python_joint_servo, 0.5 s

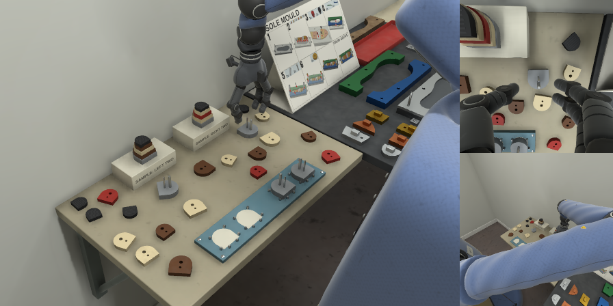R joints 118 40 -128 107 -66 14 -118, 751 -283 87, 0 -1 -100, 1 -100 1, 65, tips 0 -45 177, 15 43 178, -15 43 178. Torso joints 629. Base. Camera -119 675 967, 55 -55 -63, -71 -71 1
arm.servo_j([2.062, 0.700, -2.236, 1.869, -1.158, 0.248, -2.052])
arm.gripper.move(0.065)
arm.move_thumb(0.000, -0.045, 0.177)
arm.move_index(0.015, 0.043, 0.178)
arm.move_middle(-0.015, 0.043, 0.178)
torso.move(0.629)
base.move(0.000, 0.000, 0.000)

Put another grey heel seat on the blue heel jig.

arm.servo_j([2.058, 0.704, -2.237, 1.869, -1.152, 0.240, -2.057])
arm.gripper.move(0.066)
arm.move_thumb(0.000, -0.044, 0.177)
base.move(0.000, 0.000, 0.001)
